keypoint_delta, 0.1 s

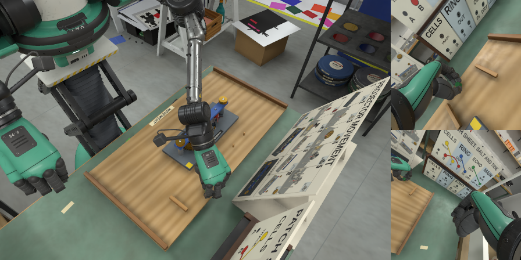R -243 461 243, 0 100 0, 71 0 -70, 0, tips 21 44 80, 17 48 124, 6 44 75, -10 40 66, -22 38 59. L 40 694 334, 2 100 -5, -44 6 90, 8, tips 16 -35 124, 24 -58 125, 6 -58 125, -10 -40 63, -21 -40 56. Base. Camera 724, 1 79 61, 100 -1 0

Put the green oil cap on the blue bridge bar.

R500500500t500500500i500500500m500500500r500500500l500500501 L499492500504500494497501508t501489496i499506498m501506498r500500497l500500498 B500500500
